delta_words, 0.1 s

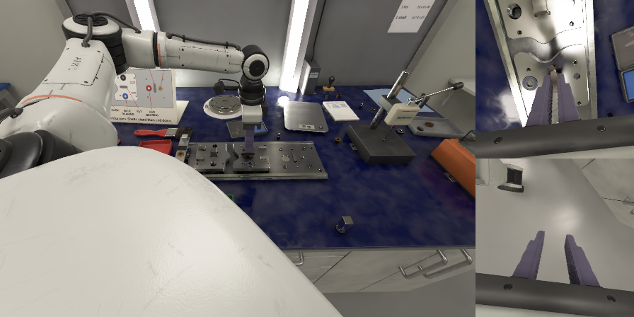R 365 307 -93, 0 100 0, 77 0 64, 35. L 35 425 464, 0 100 0, -1 0 100, 9. Base. Head 52 46. Camera 487, 0 72 70, 100 0 0

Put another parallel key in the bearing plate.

R right 0 L down 8 tipaway 0 close 3 B500500500 E499500
